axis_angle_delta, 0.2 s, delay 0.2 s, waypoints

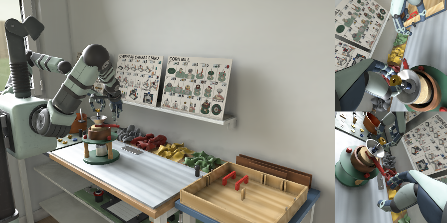R 432 -98 283, 0 0 -100, 74 67 0, 39, tips 13 13 105, 20 65 106, 5 65 105, -8 34 55. L 447 75 291, 0 0 -100, -82 57 0, 22, tips 13 -21 104, 20 -55 105, 5 -56 105, -8 -36 47. Base. Camera -375 -1211 657, 70 66 -25, 68 -73 -1

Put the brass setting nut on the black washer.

right position: 0.0 0.0 0.0; rotation: 0.31 0.65 -0.69 0.2; gripper: 3.9; thumb: 0.0 0.0 0.0; index: 0.0 0.0 0.0; middle: 0.0 -0.1 0.0; ring: 0.0 0.0 -0.1
left position: 0.1 0.1 -0.5; gripper: 0.7; thumb: 0.1 -1.5 -0.5; index: -0.1 0.8 -0.2; middle: 0.0 0.8 -0.3; ring: 0.0 0.0 0.0
base: 0.0 0.0 0.0
